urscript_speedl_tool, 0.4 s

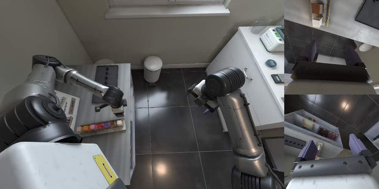R 241 475 172, 0 100 0, 65 0 -76, 94. L -129 659 199, 0 100 0, -16 0 99, 82. Base. Camera 856, 0 92 40, 100 0 0

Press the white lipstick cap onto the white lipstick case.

speedl(in_tool([0.000, 0.000, 0.000, 0.00, 0.00, 0.00]), a=5) # right
rq_move(0) # right
speedl(in_tool([-0.041, 0.087, -0.064, 0.01, 0.00, 0.00]), a=5) # left
rq_move(0) # left
set_base([0.000, 0.000, 0.000])
